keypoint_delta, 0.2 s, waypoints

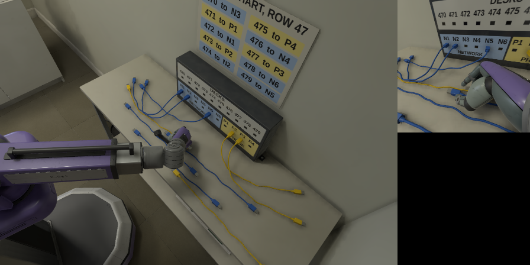R -65 839 557, -45 77 46, 71 0 71, 9, tips 15 28 122, 15 67 123, 6 36 87, -8 32 78, -18 32 70. Base. Camera 873, 4 82 56, 100 -5 0

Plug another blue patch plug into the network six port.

R493515510503499503492499494t500506498i500494499m500500499r500500499l501500500 B500500500
